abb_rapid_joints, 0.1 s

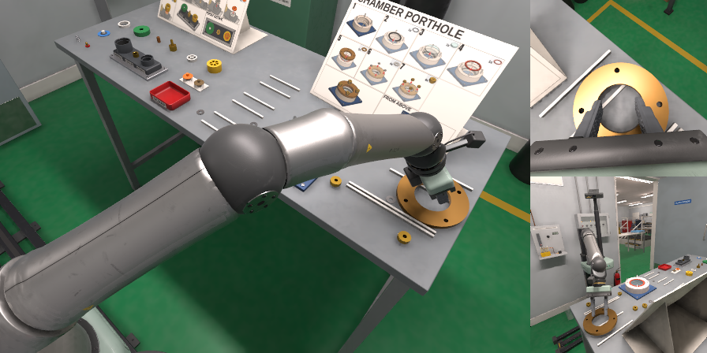R joints 27 59 13 56 -31 36 -142, 781 -321 47, 46 -32 -83, -64 -76 -6, 46. Torso joints 505. Base. Camera 174 -328 621, 50 41 -76, 66 -75 2
MoveAbsJ [27.3,58.6,13.0,56.0,-30.7,35.7,-142.2], vmax, fine, tool0;
g_MoveTo 46.4;
Set_torso [504.9];
Set_base [0.0,0.0,0.0];

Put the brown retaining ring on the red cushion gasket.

MoveAbsJ [27.1,59.4,12.6,56.3,-31.0,34.7,-141.7], vmax, fine, tool0;
